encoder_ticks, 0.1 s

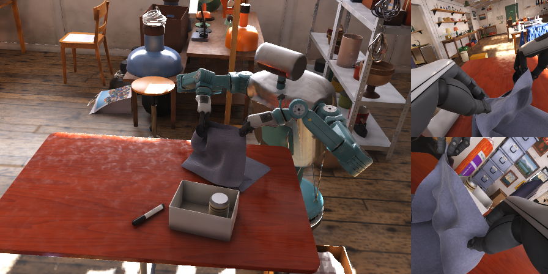R joints 115 34 -61 107 73 -73 28, 630 -48 902, 18 16 -97, 70 67 24, 0, tips 15 37 126, 21 51 126, 5 52 126. L joints 109 55 -49 120 82 -67 60, 588 124 956, 9 -57 -82, -94 22 -26, 0, tips 14 -36 126, 20 -51 126, 5 -51 125. Torso joints 33. Camera 1559 921 1684, -59 -61 -52, -74 67 5
3355,2436,1355,3262,2882,1221,2369,0,15,37,126,21,51,126,5,52,126,3291,2669,1496,3414,2977,1281,2730,0,14,-36,126,20,-51,126,5,-51,125,33

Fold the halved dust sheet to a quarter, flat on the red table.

3373,2419,1334,3340,2776,1164,2563,0,16,55,120,20,38,121,5,46,123,3264,2710,1509,3411,3040,1290,2605,0,17,-58,119,20,-40,122,5,-46,123,33
